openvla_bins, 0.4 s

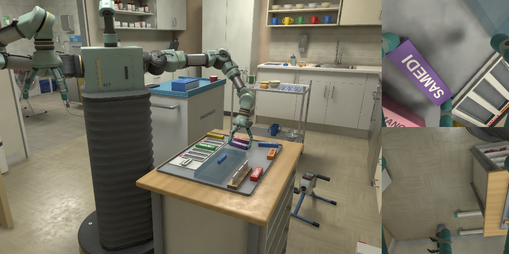R -487 -117 980, 0 95 31, 93 -12 35, 142, tips 0 -82 147, 71 41 147, -71 41 147. L 244 85 1491, -24 97 4, -65 -13 -75, 118, tips 0 67 147, 59 -33 147, -59 -33 147. Base. Camera 584, 0 -95 -31

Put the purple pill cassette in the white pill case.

128 128 128 128 128 128 255 128 128 128 128 128 128 128 128 128 125 111 120 129 127 127 173 128 126 128 124 129 128 131 129 128 128 128 128
